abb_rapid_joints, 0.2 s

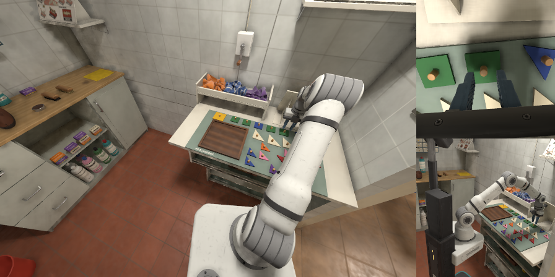R joints 26 46 78 0 56 -8, 636 -284 59, 0 -1 -100, -31 -95 1, 29. Torso joints 455. Base. Camera 1 156 662, 64 5 -76, 8 -100 0
MoveAbsJ [26.1,45.8,78.0,-0.4,56.2,-7.7], vmax, fine, tool0;
g_MoveTo 29.1;
Set_torso [455.0];
Set_base [0.0,0.0,0.0];

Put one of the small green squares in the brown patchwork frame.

MoveAbsJ [26.0,46.2,78.2,-0.4,55.6,-7.6], vmax, fine, tool0;
Set_base [0.1,0.0,0.0];
